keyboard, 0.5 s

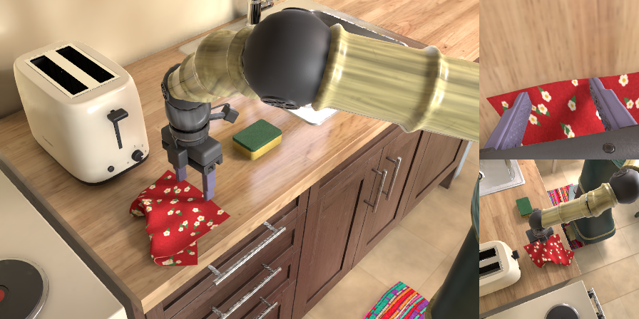R -82 652 666, 1 100 1, 74 0 -67, 65. Camera 1585, 0 66 75, 100 -1 0

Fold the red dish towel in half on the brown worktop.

> a11 r11 s5 k1 q55 l1 x31
